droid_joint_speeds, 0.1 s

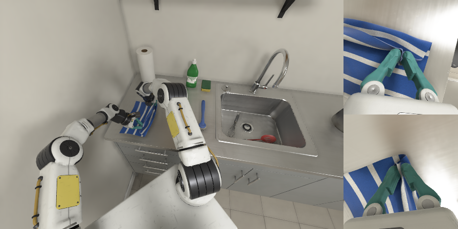R joints 20 67 21 65 -51 47 -111, 609 -322 940, 15 -33 -93, -75 -65 11, 2. L joints -8 76 36 58 1 52 -123, 497 -166 950, -23 -54 -81, -65 70 -29, 2. Torso joints 762. Camera 7 -45 1657, 50 -35 -79, -57 -82 0

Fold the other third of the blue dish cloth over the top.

[0.04, -0.10, 0.01, 0.11, 0.01, 0.00, 0.00, 0.93, -0.01, -0.15, -0.02, 0.22, -0.03, -0.18, 0.05, 0.97, 0.001]
